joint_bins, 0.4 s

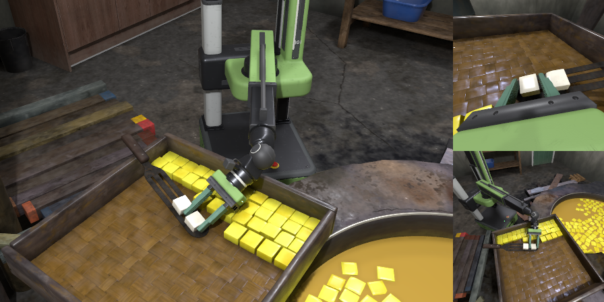R joints 13 210 -54 -60 -126, 843 -371 107, 32 -79 -52, -84 -49 24, 52. Torso joints 281. Camera 1695 -436 1000, -78 14 -61, 17 99 1

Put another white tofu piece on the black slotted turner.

122 113 107 133 142 120 128
